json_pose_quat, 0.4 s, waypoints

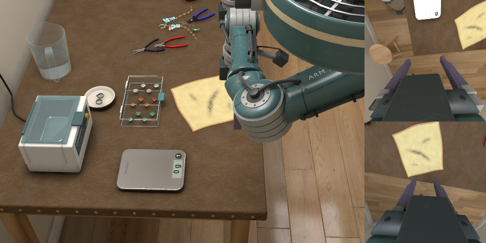R 267 -300 180, -1 0 -100, 10 -100 0, 48. L 263 40 272, 0 -1 -100, 0 -100 1, 80. Camera 304 817 1046, 7 -69 -72, -100 -6 -4
{"right": {"position": [0.267, -0.300, 0.180], "rotation": [0.002, -0.999, -0.049, 0.003], "gripper": 0.048}, "left": {"position": [0.263, 0.040, 0.272], "rotation": [0.003, 1.000, 0.000, 0.001], "gripper": 0.080}}

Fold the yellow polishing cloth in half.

{"right": {"position": [0.355, -0.349, 0.154], "rotation": [0.002, -0.984, -0.180, -0.001], "gripper": 0.024}, "left": {"position": [0.290, 0.130, 0.272], "rotation": [0.000, 1.000, 0.000, 0.000]}}
